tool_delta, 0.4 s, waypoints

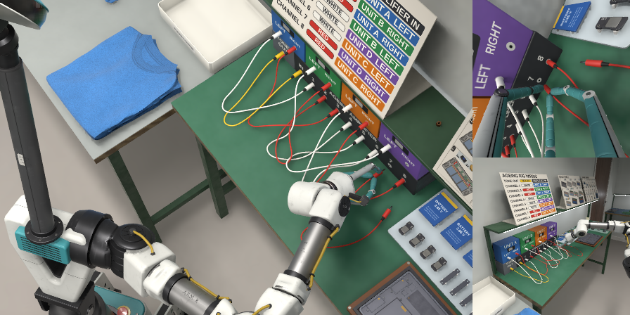R 202 1798 856, 60 65 48, -55 76 -34, 13, tips 0 -24 200, 7 1 197, -7 1 198. Base. Camera 1829, -8 89 46, 100 9 0

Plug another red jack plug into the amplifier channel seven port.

R502496505500499499504i483497494m517498494 B500500500
